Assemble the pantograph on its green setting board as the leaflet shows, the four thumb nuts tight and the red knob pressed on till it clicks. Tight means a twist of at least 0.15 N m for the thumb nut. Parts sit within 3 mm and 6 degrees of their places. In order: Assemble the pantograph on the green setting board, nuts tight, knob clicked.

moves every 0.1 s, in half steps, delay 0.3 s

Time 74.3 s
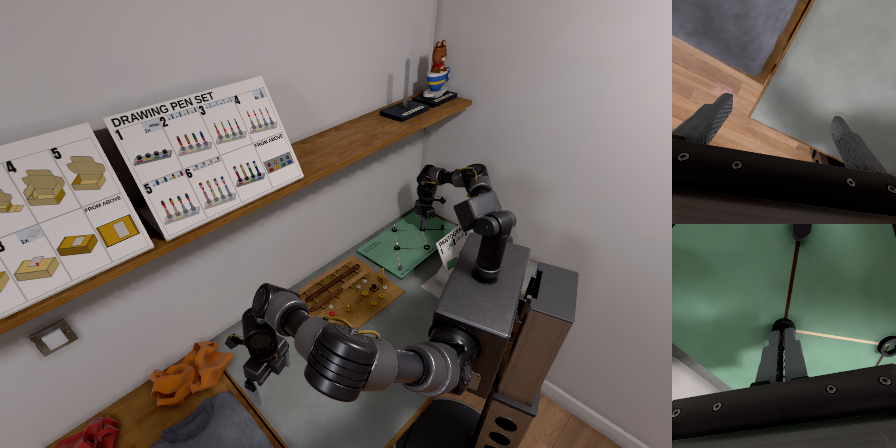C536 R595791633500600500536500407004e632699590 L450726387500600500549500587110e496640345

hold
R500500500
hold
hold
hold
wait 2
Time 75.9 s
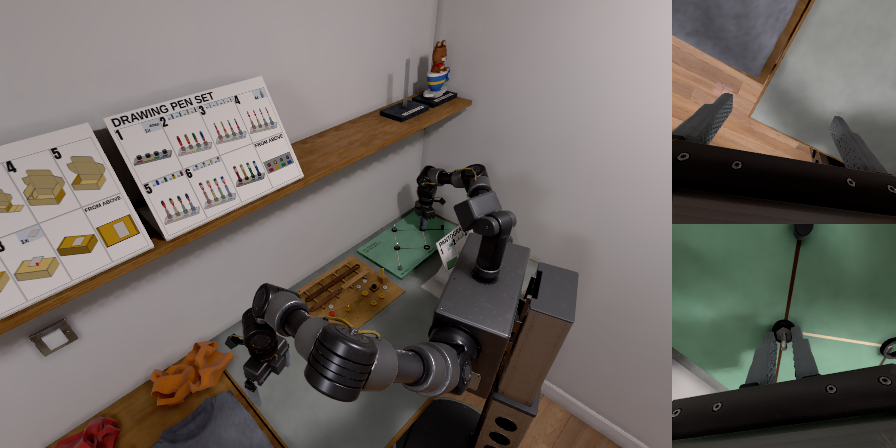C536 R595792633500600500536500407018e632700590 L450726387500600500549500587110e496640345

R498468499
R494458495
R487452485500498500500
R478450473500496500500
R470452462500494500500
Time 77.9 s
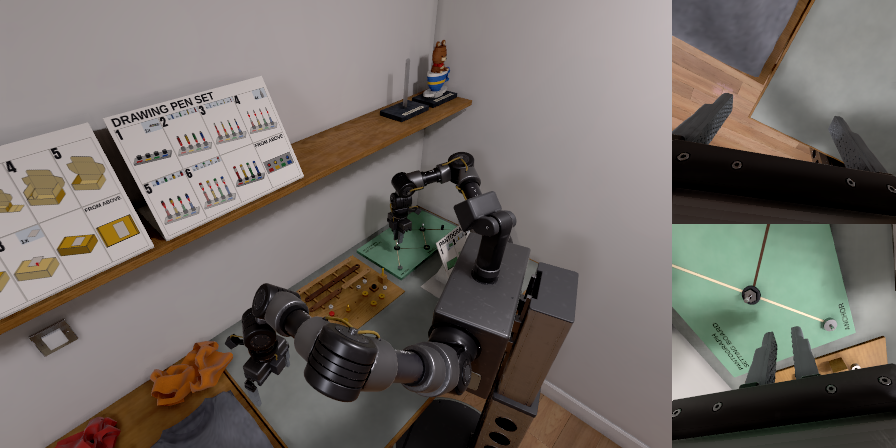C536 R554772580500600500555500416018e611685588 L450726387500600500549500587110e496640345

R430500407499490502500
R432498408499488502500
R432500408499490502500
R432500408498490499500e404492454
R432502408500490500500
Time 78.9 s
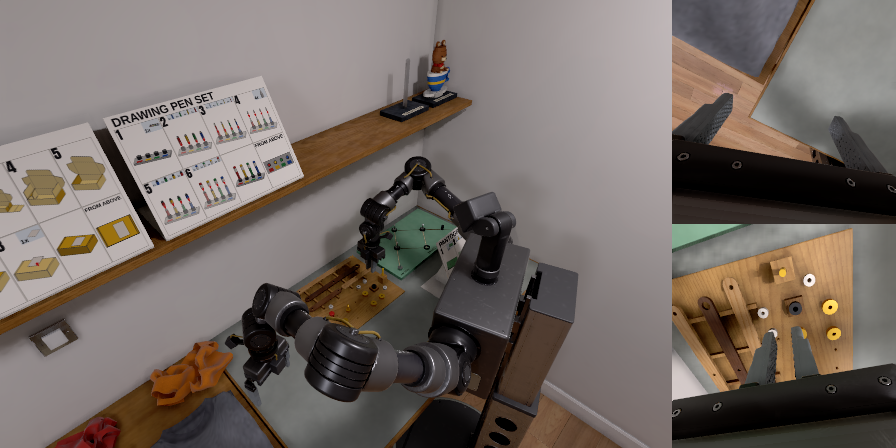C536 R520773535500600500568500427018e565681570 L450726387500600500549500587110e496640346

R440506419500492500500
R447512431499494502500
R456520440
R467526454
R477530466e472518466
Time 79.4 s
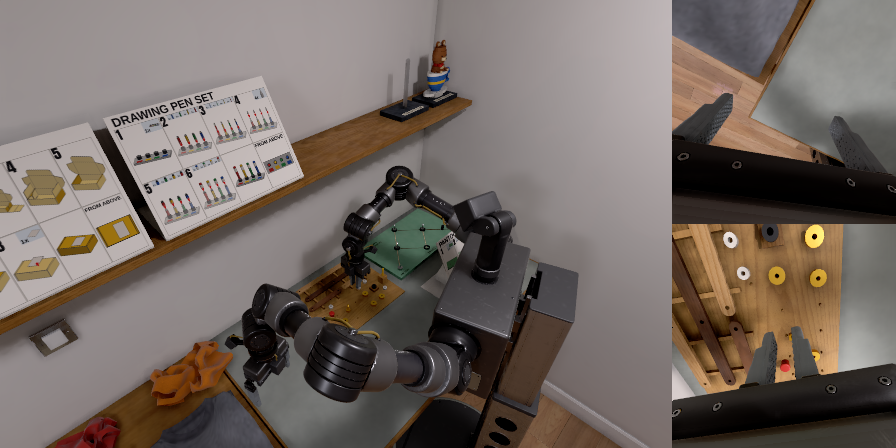C536 R505774515501600500573500432018e546682553 L450726387500600500549500587110e496640345

R487532482
R494528490
R497520496
R500514500
hold
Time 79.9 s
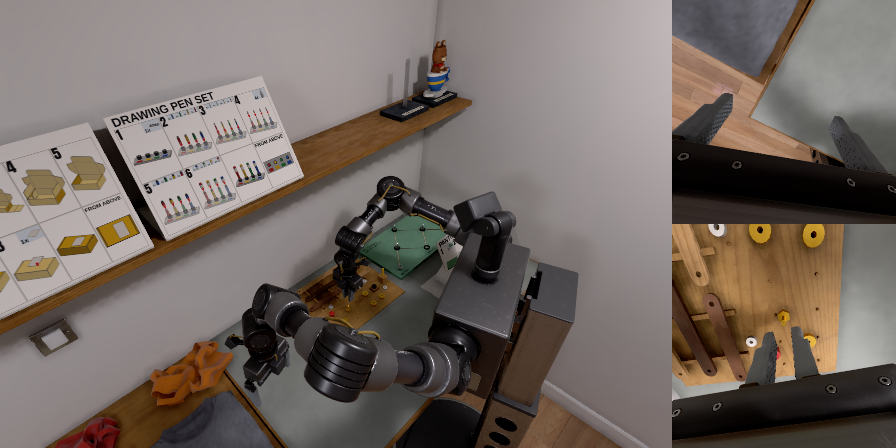C536 R499781507500600500574500432018e540687546 L450726387500600500549500587110e496640345

hold
hold
R500504500
R500508500
R500518500
R500524500500500500503
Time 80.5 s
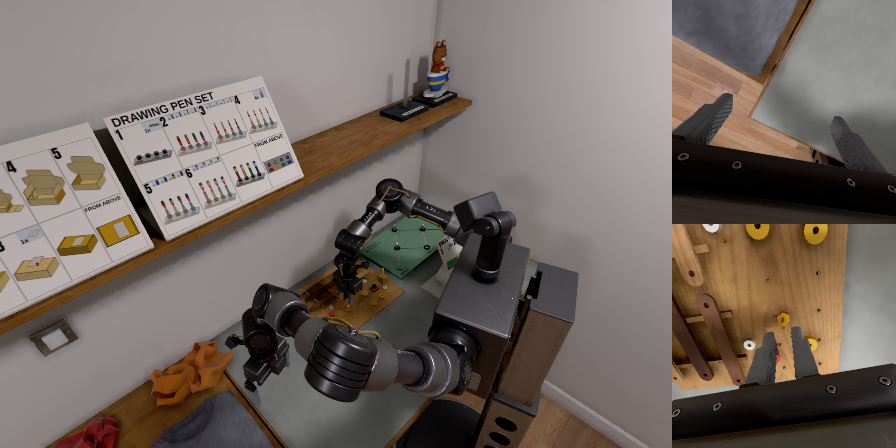C536 R499783507500600500574500432018e540688546 L450726387500600500549500587110e496640345

R502532501
R502534501
R500532500500500500495
R500528500
R500522500
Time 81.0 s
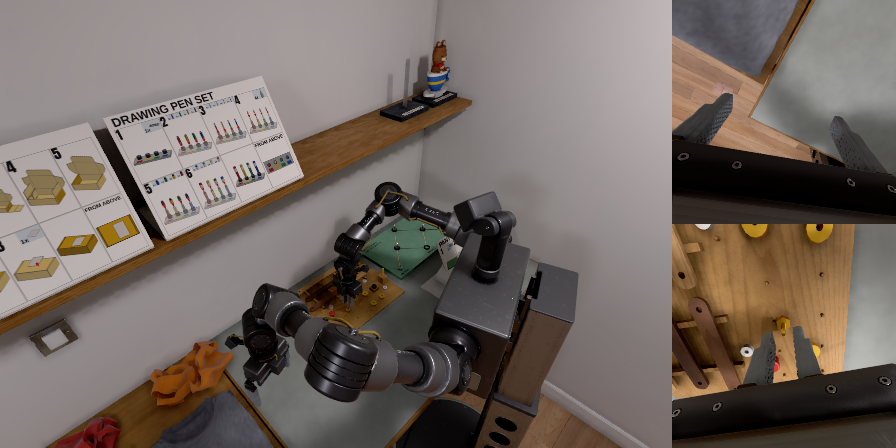C536 R499789507500600500574500432021e539693546 L450726387500600500549500587110e496640345

R500514500500500500506
hold
R500502500
hold
R500500500500500500484
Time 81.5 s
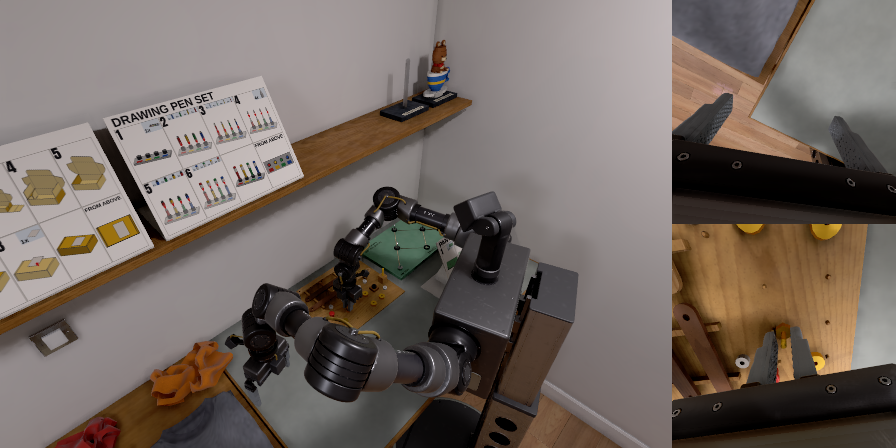C536 R499794507500600500574500432016e538696545 L450726387500600500549500587110e496640345

hold
hold
hold
hold
hold
hold
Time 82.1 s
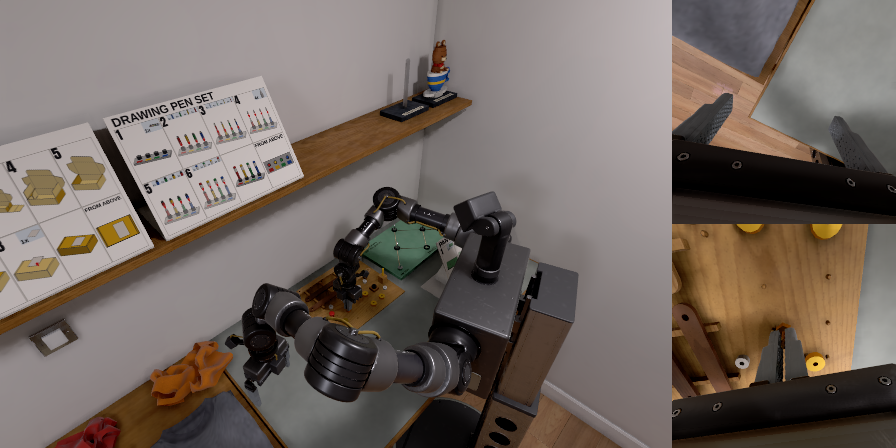C536 R499794507500600500574500432004e538697545 L450726387500600500549500587110e496640345

hold
R502494501
R502488501
R500478500
R502468501
R506458505e510464507
R513450513
R525448526500502500500
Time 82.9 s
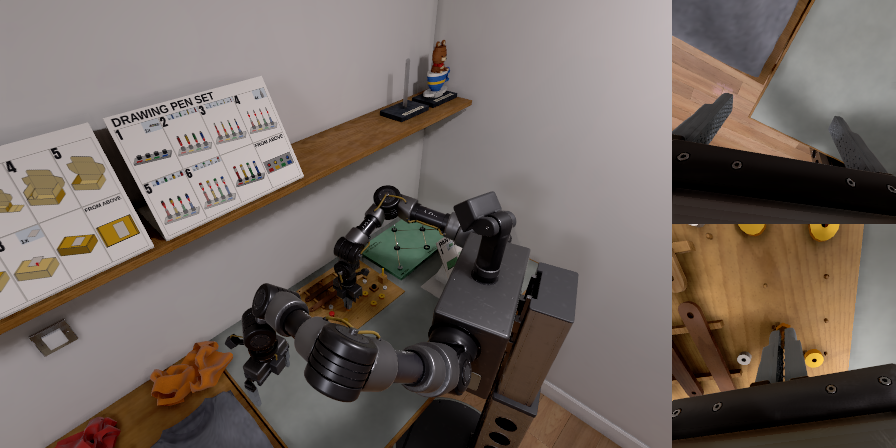C536 R499790507500600500574500432004e539694546 L450726387500600500549500587110e496640345

R535448538500504500500
R545452549501506498500
R552454557501506498500
R559460565500508500500
R564466570500508500500e573472563
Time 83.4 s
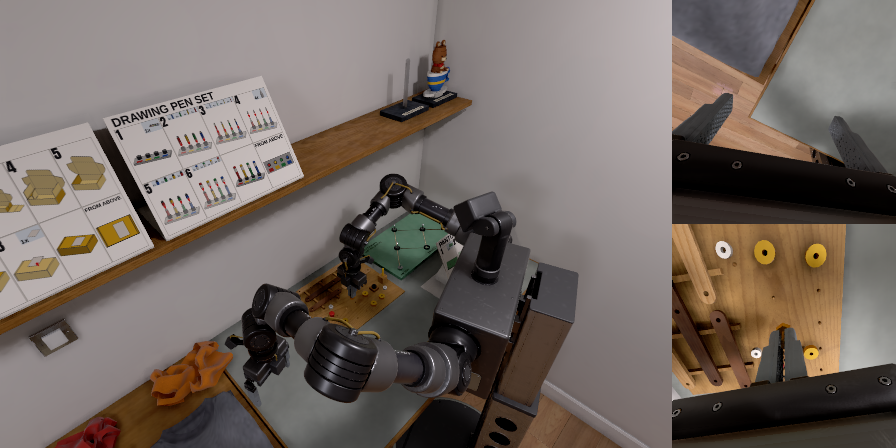C536 R506778514500600500572500431004e546685553 L450726387500600500549500587110e496640345

R566476573498510499500
R568482574499510497500
R571490578501512498500
R574496580501512498500e588496557
R575500582500512500500
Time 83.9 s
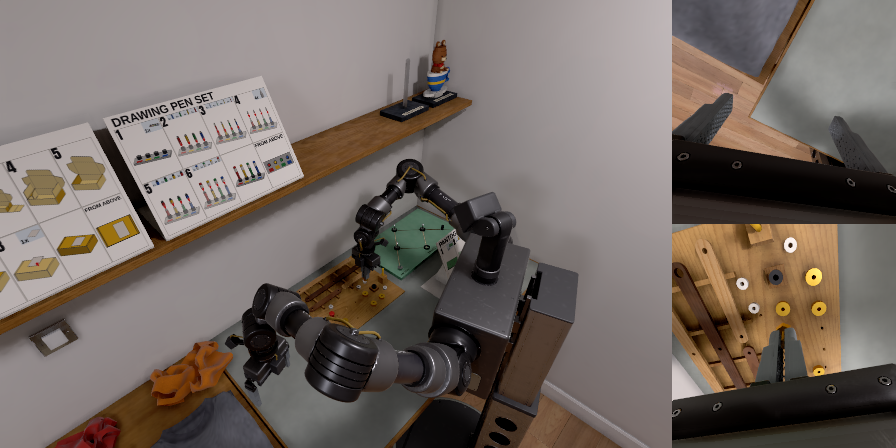C536 R521770531500600500567500425004e564679569 L450726387500600500549500587110e496641346

R577498583500512500500
R577498583500514500500e600496541
R576498580501514498500e598486531
R579500580501514498500
R580502578501512498500
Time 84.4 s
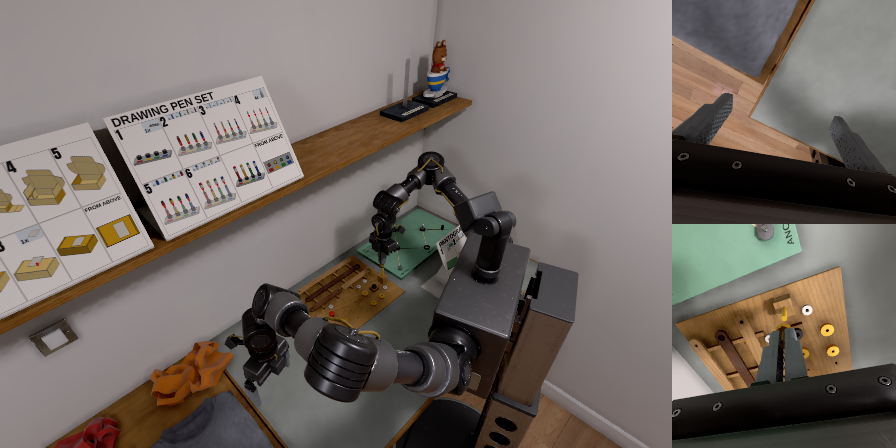C536 R539770551500600500558500419004e587680582 L450726387500600500549500587110e496640345

R582504577500514500500e609518523
R583504575500514500500
R583504571500514500500
R583506571503514499500
R584506569503516499500
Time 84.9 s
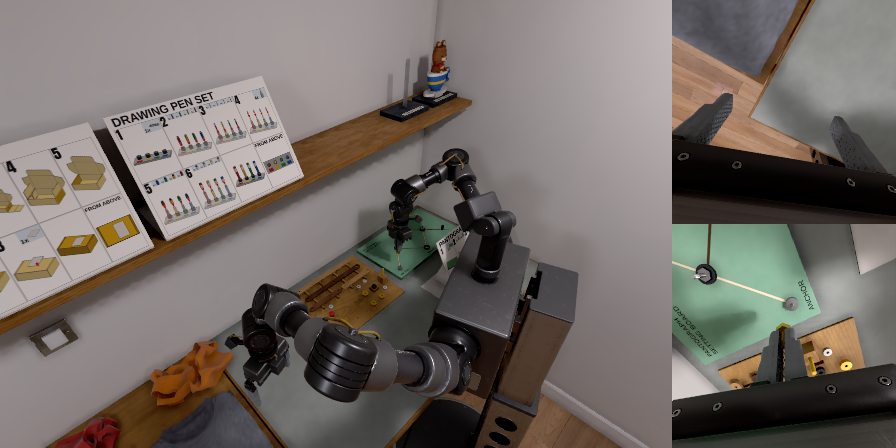C536 R559770570500600499549500413004e613682588 L450725387500600500549500587110e496640345

R586508570501516498500
R585508567500514500500
R581510565500512500500e580528486
R572514558503510499500
R558518549503508499500e549514487
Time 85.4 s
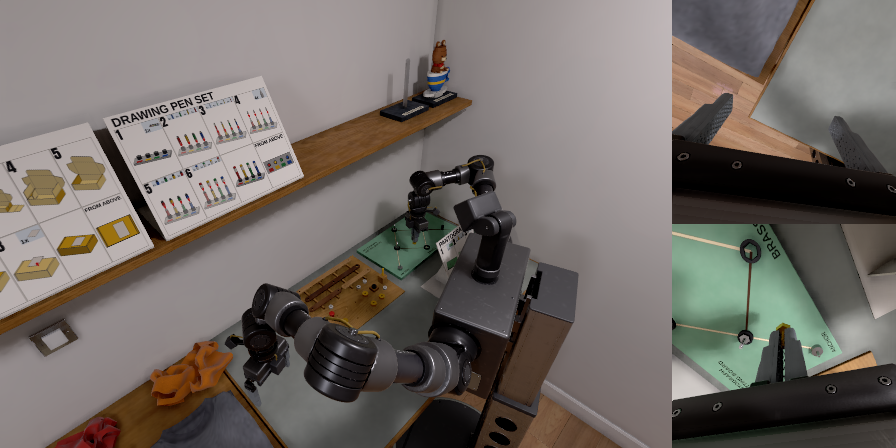C536 R579772586500600499538499407004e638691588 L450726387500600500549500587110e496640345

R544524538
R529524528
R519524516
R510522507
R504516502
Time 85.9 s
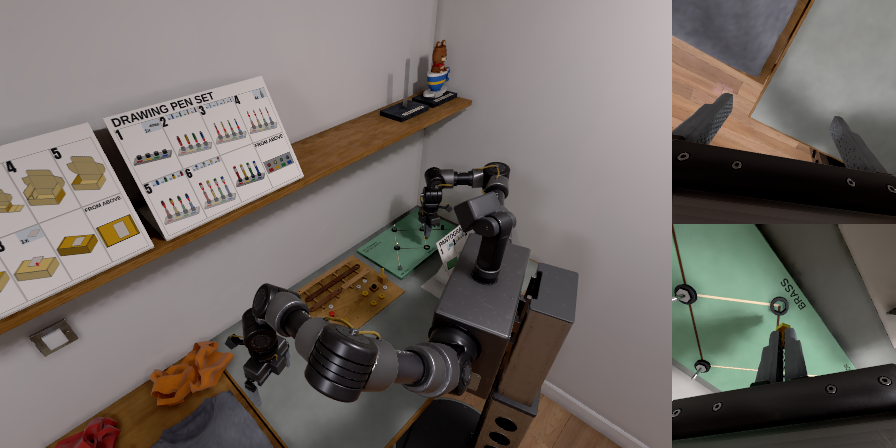C536 R593777597500600500533500405004e650697585 L450726387500600500549500587110e496640345

R500510500
hold
hold
hold
R501500498
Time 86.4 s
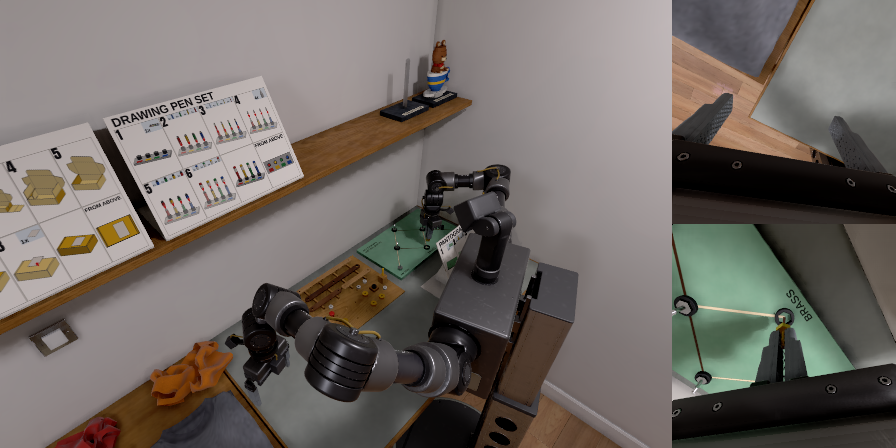C536 R594780599500600500532500405004e651698585 L450726387500600500549500587110e496640346

R501502498e497508501
R498506499498500499500
R500510500
R497512501
R500512500
R498512499e499510502
R500512500
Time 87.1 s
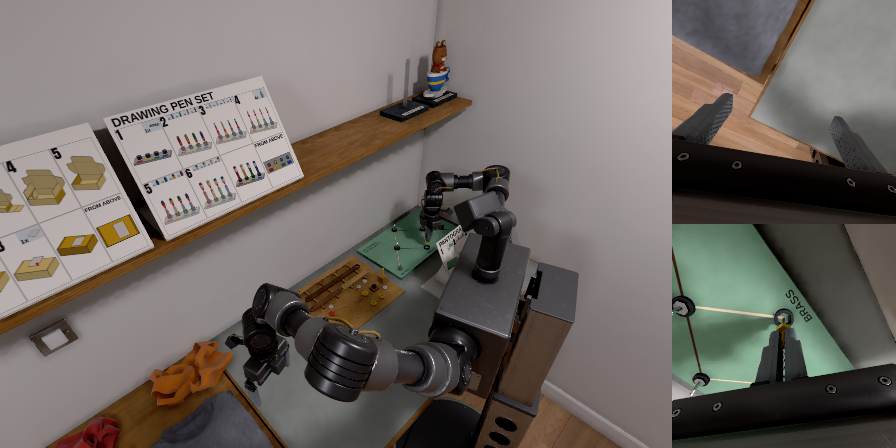C536 R594782598500600500533499405004e650699585 L450726387500600500549500587110e496640345

R501512498
R500512500
R498512499
R500512500
R498510499
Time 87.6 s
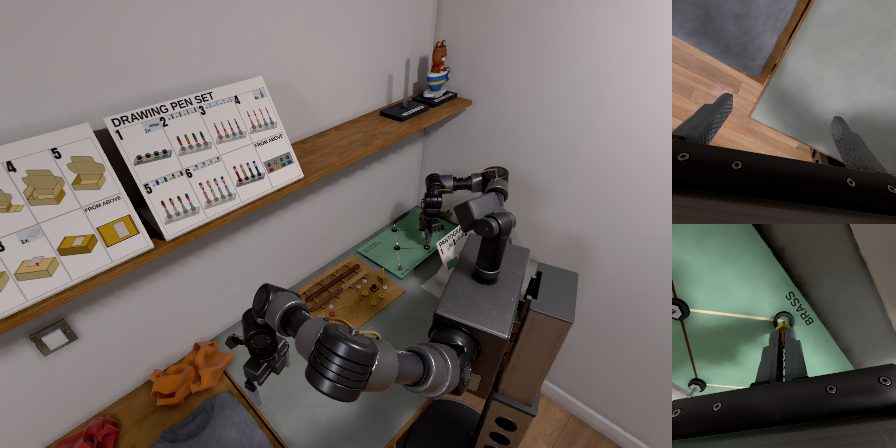C536 R594785598500600499532499405004e650700585 L450725387500600500549500587110e496640346

R500510500
R500508500
R500508500
R500508500
R501508498
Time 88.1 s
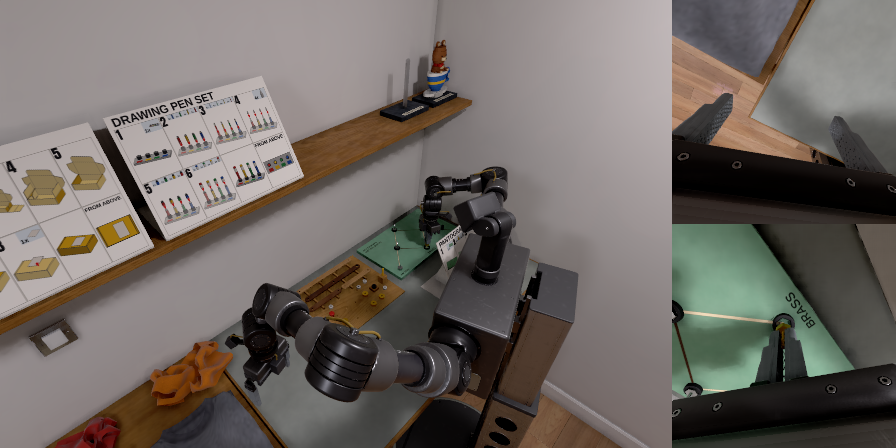C536 R594788598500600500532499405004e649701586 L450726387500600500549500587110e496641346

R501506498
R501506498e502510501 Le498500499
R500508500
R500508500
R500500500
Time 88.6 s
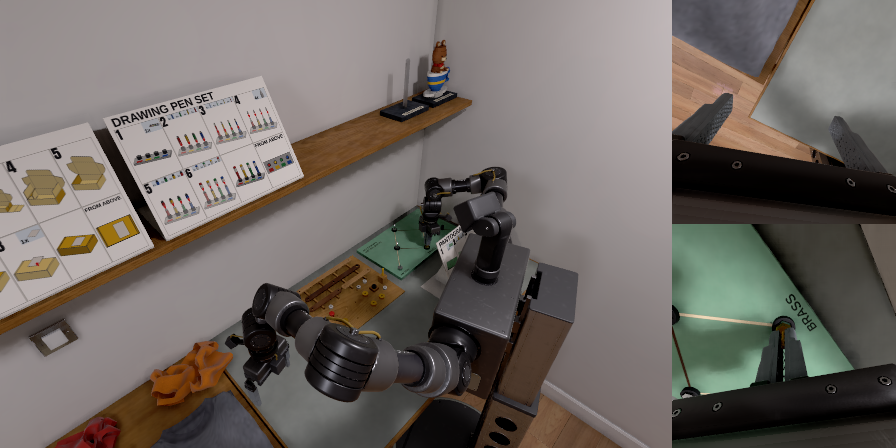C536 R594790598500600500532499405004e649701586 L450726387500600500549500587110e496641346

hold
hold
hold
hold
hold
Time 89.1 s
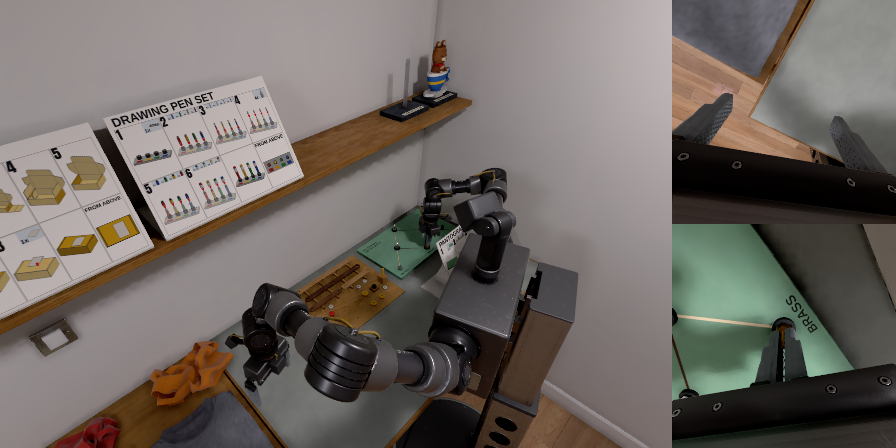C536 R594790598500600500532499405004e649702586 L450726387500600500549500587110e496641345

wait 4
R500502500
hold
R500504500
R500506500
R500506500
R500504500
R500504500
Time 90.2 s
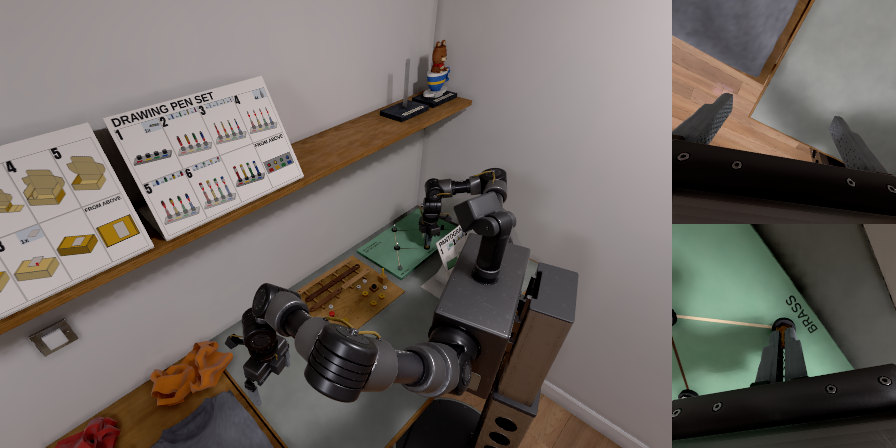C536 R594791598500600499532499405004e649702586 L450726387500600500549500587110e496641345

hold
hold
R500500500
hold
hold
hold
R500500500500500500516
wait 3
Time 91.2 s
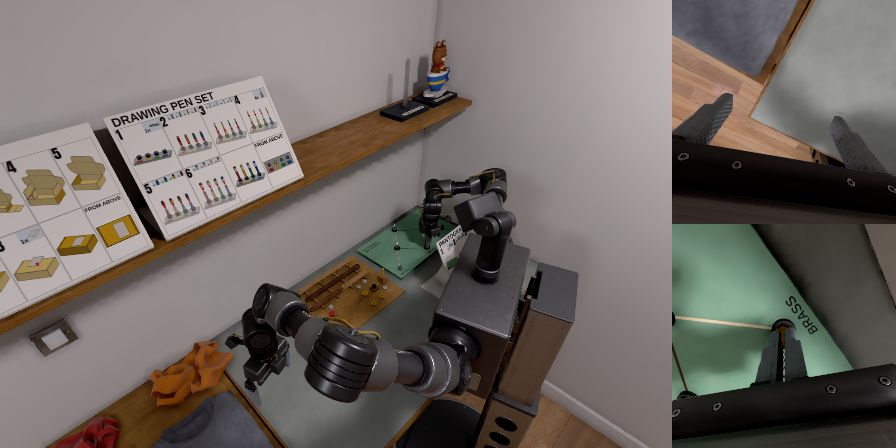C536 R594791598500600500532499405004e649702586 L450726387500600500549500587110e496641345

R500500500
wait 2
R500498500 L500498500
R500488500e500488500 L500488500e500488500
R500472500e500470500 L500472500e500472500
R500454500e500456500 L500454500e500456500
R500448500e500452500 L501448498e502450501
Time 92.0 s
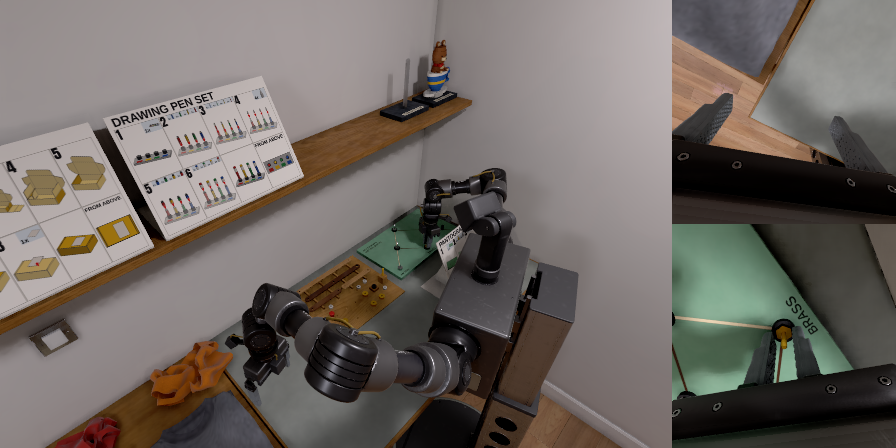C536 R594791598500600499533499405020e649702586 L450725387500600500549500587110e496640345

R500452500e500454500 L501450498e500452500
R500464500e497458501 L500464500e498460499
R500480500 L500480500
hold
L500500500
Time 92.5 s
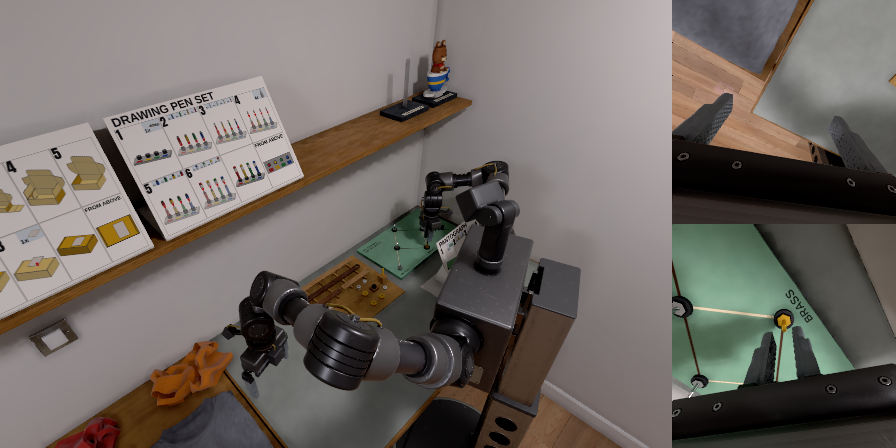C536 R594781598500600499532499405020e649691586 L450714387500600500549500587110e496629345

hold
hold
hold
R494496495
R485494490500498500500
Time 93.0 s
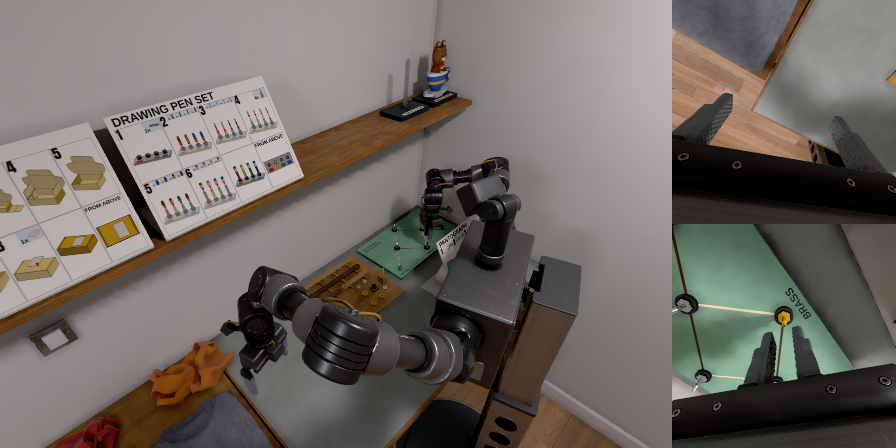C536 R594779598500600499532499405020e649690586 L450713387500600500549500587110e496628346

R469490482500494500500
R454486475500492500504
R435484465500488500500
R421486456500486500503
R410490448500486500500e408468514
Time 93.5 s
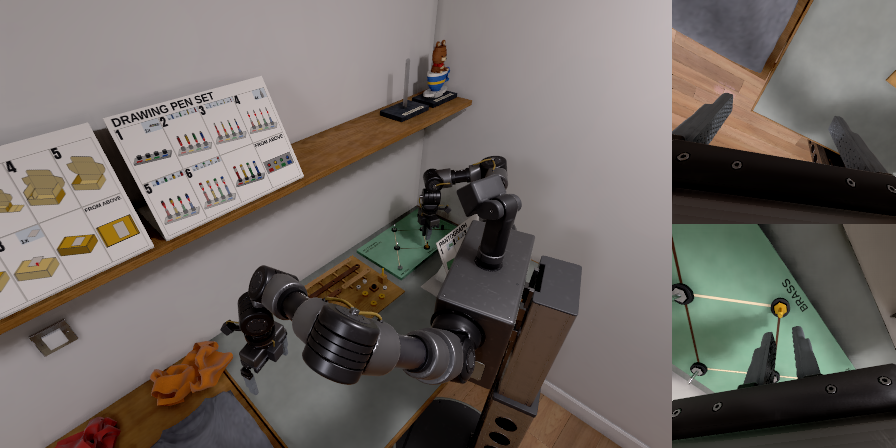C536 R588777595500600500535500406020e644688587 L450713387500600500549500587110e496628346

R404494446500486500500
R401496444500486500503
R399498443500484500505
R399498443500484500500
R399498443499486502503e386484486
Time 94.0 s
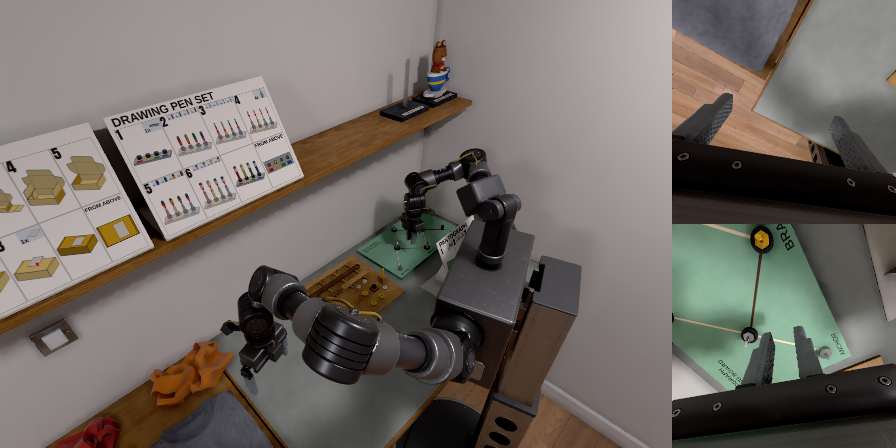C536 R567775583501600500546500411024e621682590 L450713387500600500549500587110e496628346

R400500441499486502500
R398500440499486502500
R400500441500484500500
R396498444500484500504
R401502444500486500500e397496455
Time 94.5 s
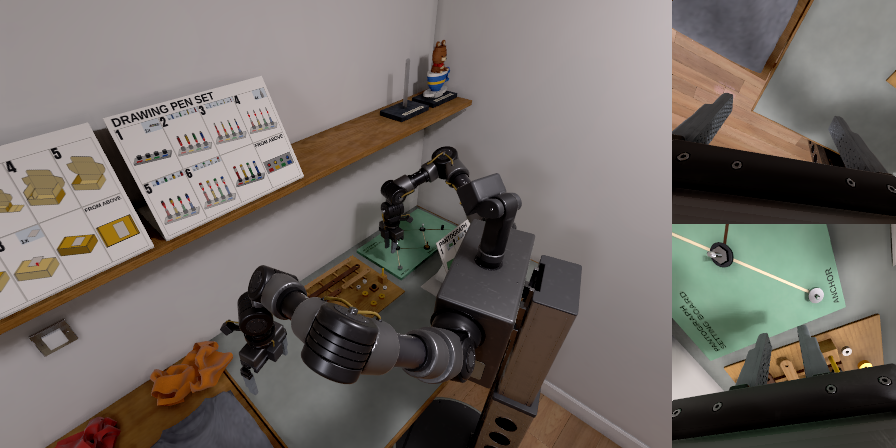C536 R542775569501600500557500418031e593679586 L450713387500600500549500587110e496628345

R404504446499488502500
R418510450499490502500
R428516455499492502500
R446526464
R462534474500498500505
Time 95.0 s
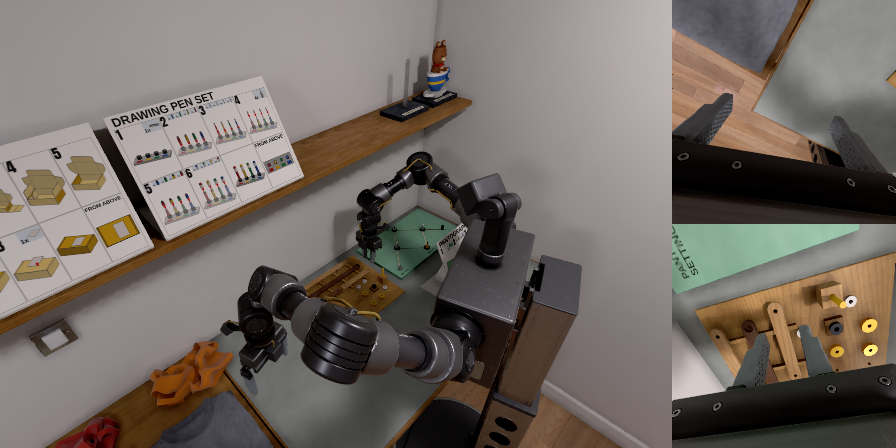C536 R519776556501600500566499425035e569679576 L450713387500600500549500587110e496628345

R476534486
R488530492
R496520498
R500512500500500500497
R500504500
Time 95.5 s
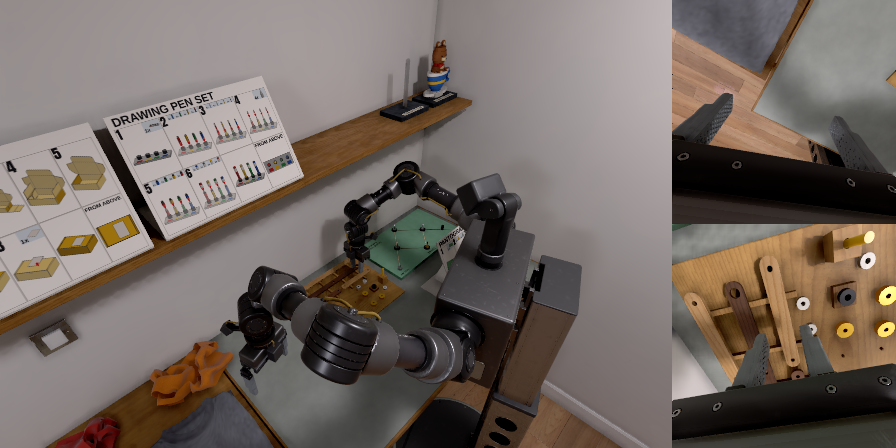C536 R509783550501600500567499426040e559685570 L450713387500600500549500587110e496628345

R500502500
hold
hold
hold
hold
hold
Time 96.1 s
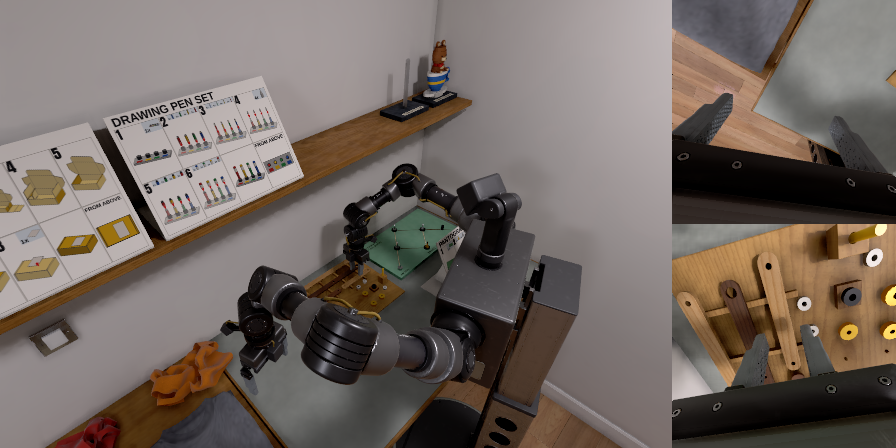C536 R509785550501600500567499426037e559686569 L450713387500600500549500587110e496628345

R500502500
R500508500501500503503
R502516501 L500500500
R502524501500500500497
R502530501
R500534500500500500493e492514494
R500532500
R500528500
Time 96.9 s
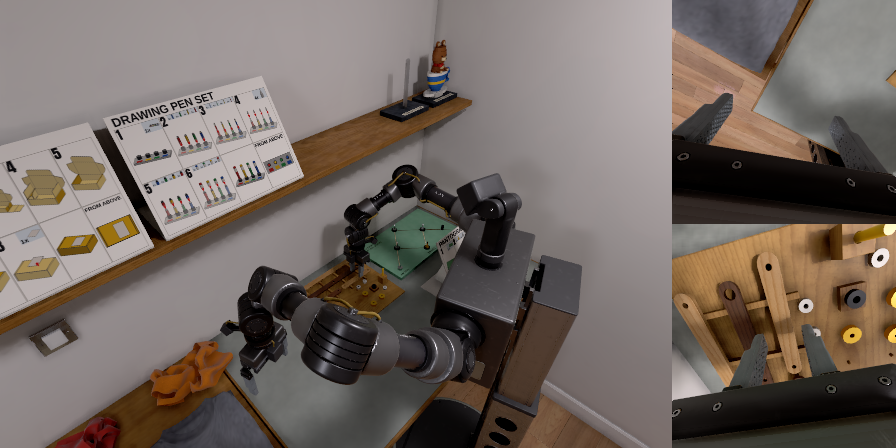C536 R510788550500600500567500426040e559689569 L450713387500600500549500587110e496628345

R500518500
R500512500
R500506500
R500502500
hold
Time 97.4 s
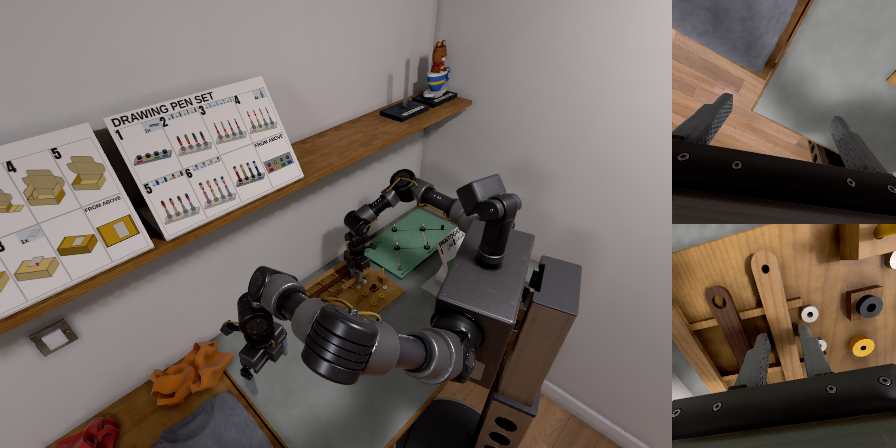C536 R510795550500600500567500426033e557692568 L450713387500600500549500587110e496628345

R500498500500500500467
hold
R500500500
hold
hold
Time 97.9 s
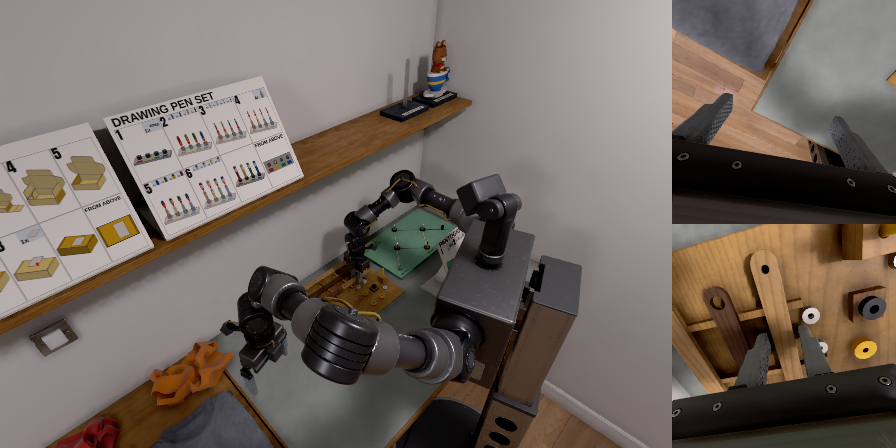C536 R510795550500600500567500426024e557692568 L450713387500600500549500587110e496628345

hold
R500496500
R500490500
R500480500
R502472501
R502462501
R504454504500498500500
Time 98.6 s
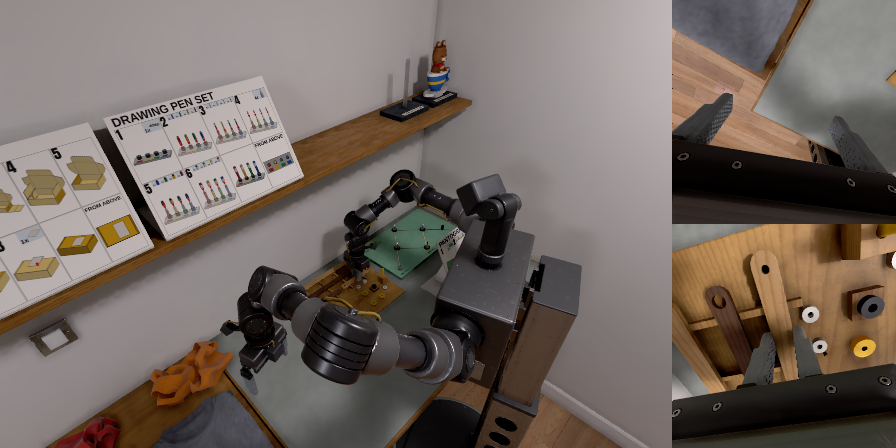C536 R509794550500600500567500426022e558691569 L450713387500600500549500587110e496628345

R510452512
R521454521500498500500
R531456531500496500500
R539460542500494500500
R548466551500492500500
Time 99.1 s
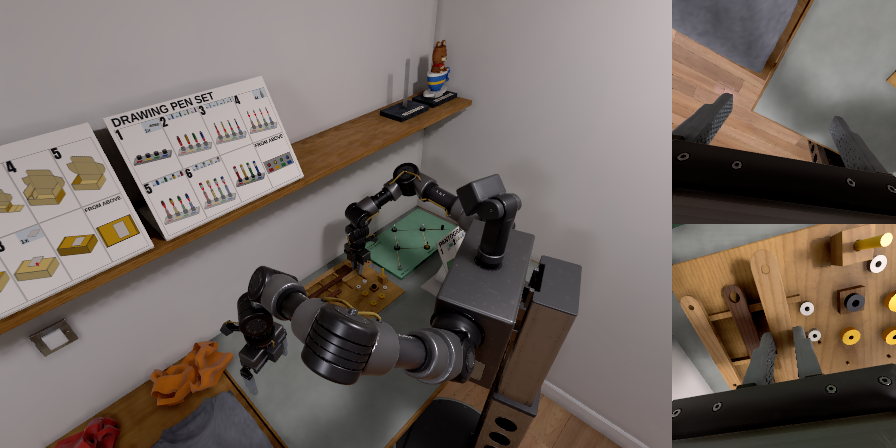C536 R511783552500600500568500427022e562684571 L450713387500600500549500587110e496628345

R556472554499488497500e560472532
R564478556499486497500
R567482558500482500500
R574490557500480500500
R580496560500476500500
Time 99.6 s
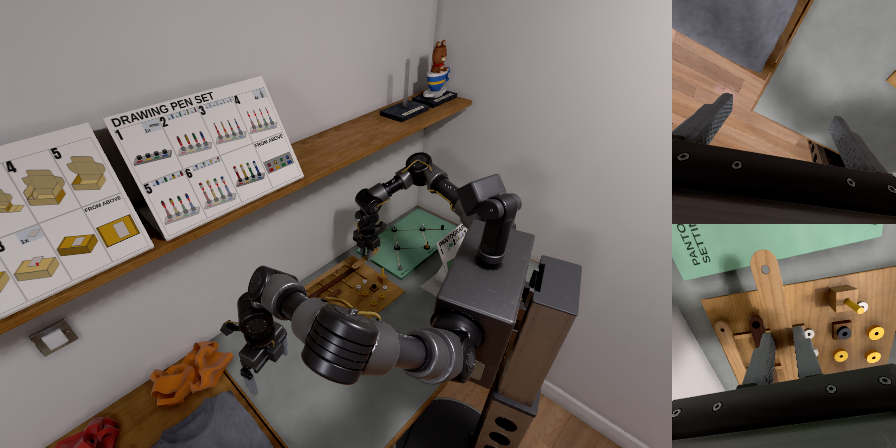C536 R523775564500600500574500433022e575678579 L450713387500600500549500587110e496628345

R584500560501474498500
R582500559500474500500
R582502559500474500500e589514522
R581502558500474500500
R582502559500474500500
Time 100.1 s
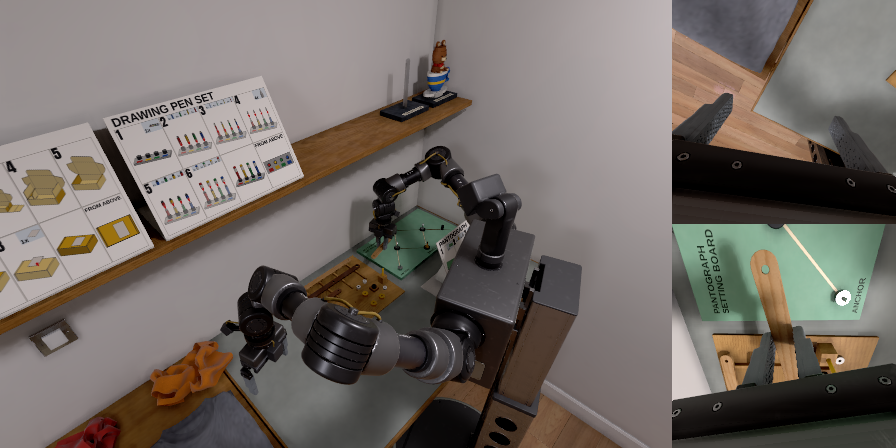C536 R542774578500600500586500449022e596677587 L450713387500600500549500587110e496628345

R582500559500474500500
R581502558501474498500
R580502560501474498500
R581504561501474498500
R581504561502474501500e576510495
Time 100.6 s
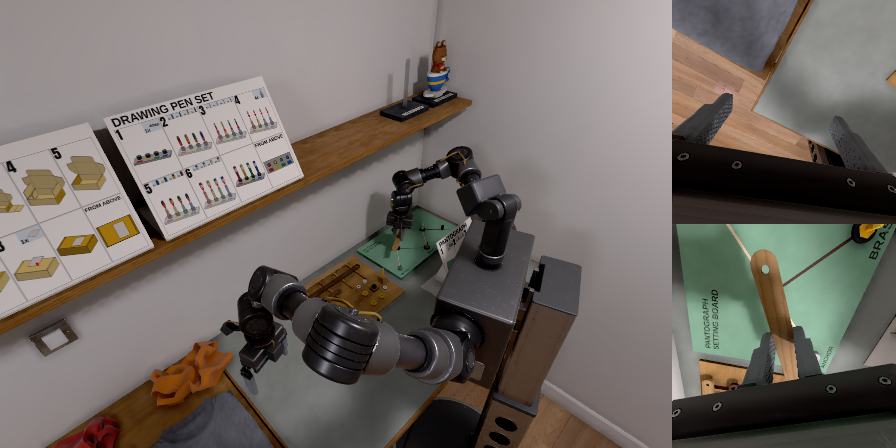C536 R562775593500600500595500469022e618680590 L450713387500600500549500587110e496628346

R581504558502474501500
R578502554500476500500
R572506549501480498500
R563510545501486498500
R551514537500492500500
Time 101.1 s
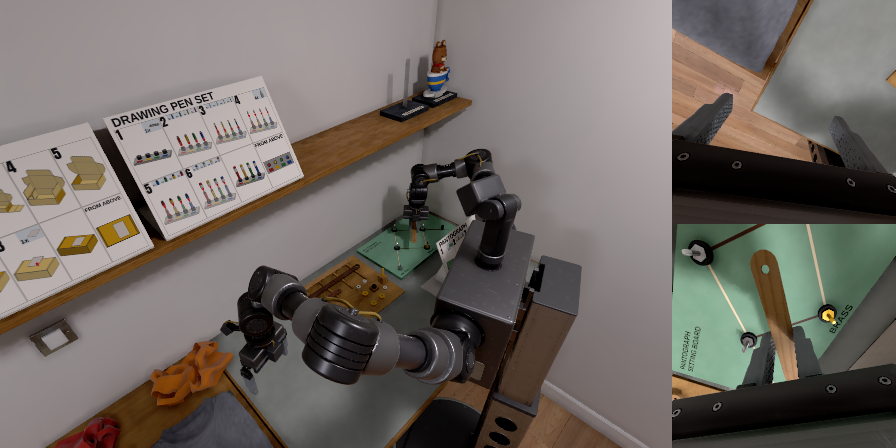C536 R582775607500600500600500490022e635684589 L450713387500600500549500587110e496628346

R540518527500496500500
R525522517
R517524511e506518501
R506522505
R504520502
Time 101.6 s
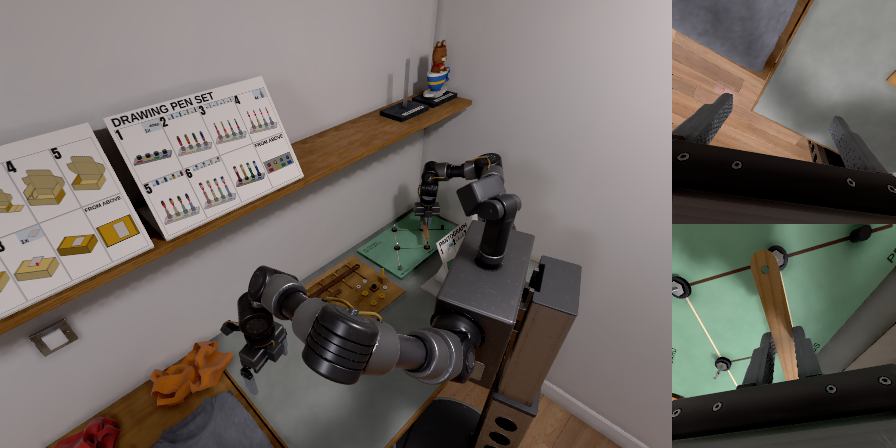C536 R594779615500600500600500498022e642687588 L450713387500600500549500587110e496628346

R499514502
R501508498
R498504499
hold
hold
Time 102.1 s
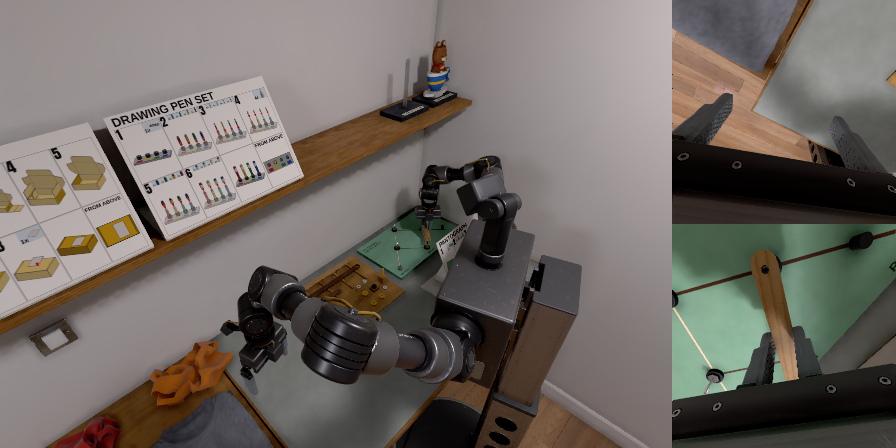C536 R595784616500600500600500497022e642690588 L450713387500600500549500587110e496628345

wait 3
R500502500
R500504500
R500506500
R500508500
R500508500
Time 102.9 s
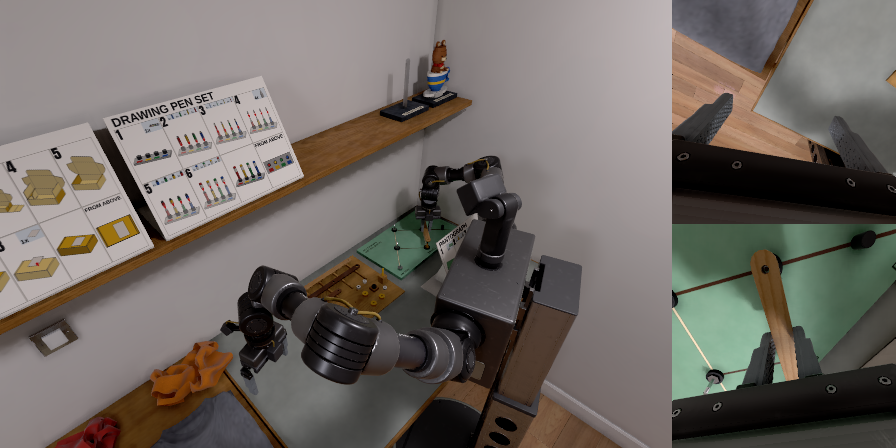C536 R594784616500600500600500497022e642690588 L450713387500600500549500587110e496628345

R500508500
R498508499
R500508500e502512501
R500510500
R502512501
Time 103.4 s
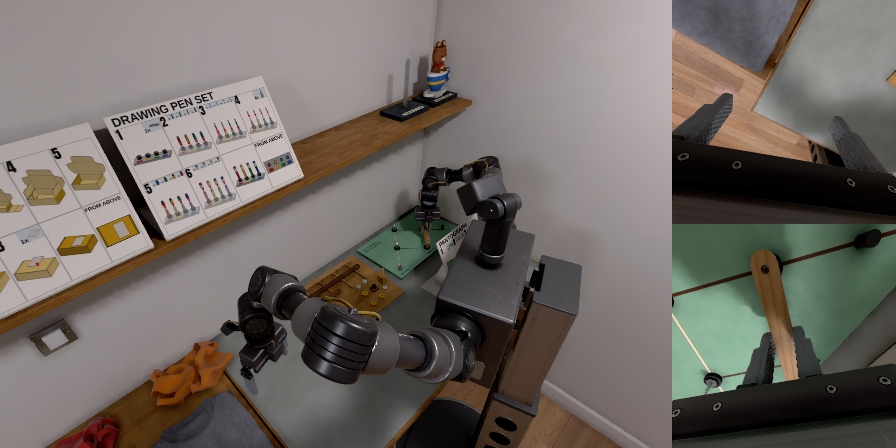C536 R594786616500600500600500497022e641690588 L450713387500600500549500587110e496628345

R500512500
R501514498
R501512498
R498510499
R500510500
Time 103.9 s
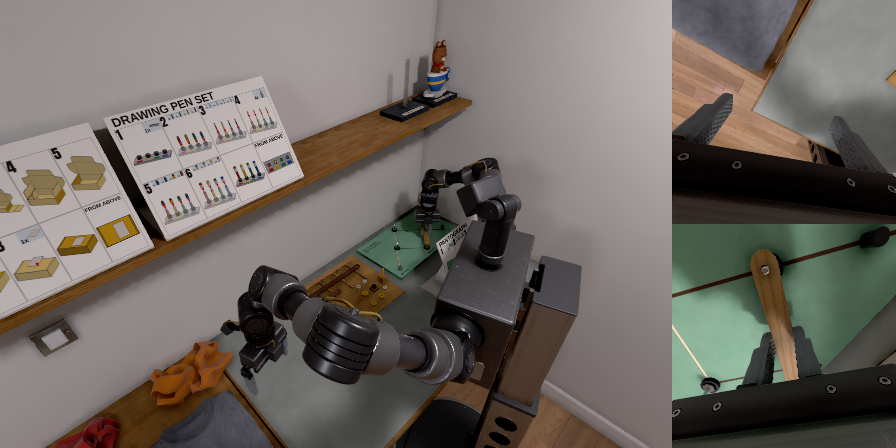C536 R595789616500600500600500497022e641692588 L450713387500600500549500587110e496628346

R500510500
R500508500
R500506500
R500506500
R500506500
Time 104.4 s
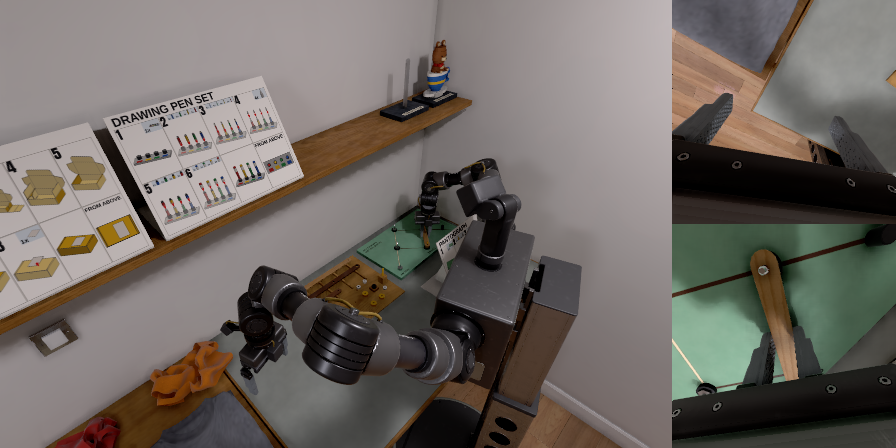C536 R594792616500600500600500497022e640693588 L450713387500600500549500587110e496628346

R500506500
hold
hold
hold
R501502498500498500515
